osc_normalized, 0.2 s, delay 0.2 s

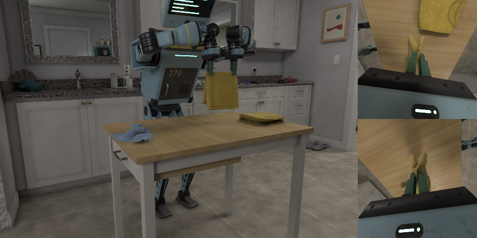R 490 -85 1021, 0 0 -100, -96 26 0, 8. L 526 49 1021, 0 0 -100, 96 -27 0, 8. Base. Camera 1450 -927 1017, -82 55 -18, 56 83 -1

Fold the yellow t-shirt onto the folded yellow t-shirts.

[0.000, 0.000, 0.000, 0.000, 0.000, 0.000, 0.85, 0.000, 0.000, 0.000, 0.000, 0.000, 0.000, 0.85, 0.015, 0.020, 0.006]
